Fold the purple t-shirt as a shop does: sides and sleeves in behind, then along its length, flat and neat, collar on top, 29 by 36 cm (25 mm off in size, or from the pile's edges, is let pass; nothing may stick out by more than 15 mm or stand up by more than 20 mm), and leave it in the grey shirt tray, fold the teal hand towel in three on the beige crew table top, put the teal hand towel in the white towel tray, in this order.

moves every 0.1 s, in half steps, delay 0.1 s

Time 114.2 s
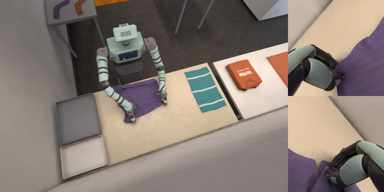C570 R487853312502600495530495405009t514532601i518551603m503557604e427771373 L567855359500600500454500589006t514466602i517450604m503445604e560832451

Rt499496502i500502501m500499501 Lt499512502i501492501m500496501
Rt499496502 Lt499513502i500492501
Lt500512502
Rt500498501 Lt500511502
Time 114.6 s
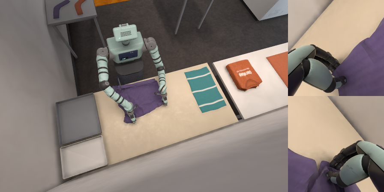C570 R487853312502600495530495405013t513529603i518553604m503556605e427771373 L567855359500600500454500589020t513475603i518443605m503442605e560832451

Lt500509501i500499500
Rt500498500 Lt500508501
Ri500501501 Lt500497500i500502500m500501500
Rt500498500i500502501 Lt501484497i500509498m500505498
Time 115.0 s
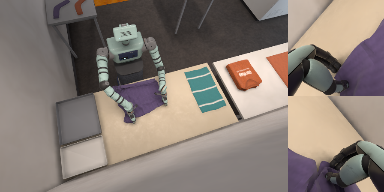C570 R487853312502600495530495405015t513527604i518553605m503556605e427772373 L567855359500600500454500589027t513481604i517442605m503441605e560832451

Rt500497501i500502501 Lt500498500i500501500m500501500
Rt500497500i500502500 Lt501488497i500507498m500505499
Rt500497501 Lt502482493i500512496m500508498
Rt500498500 Lt502483494
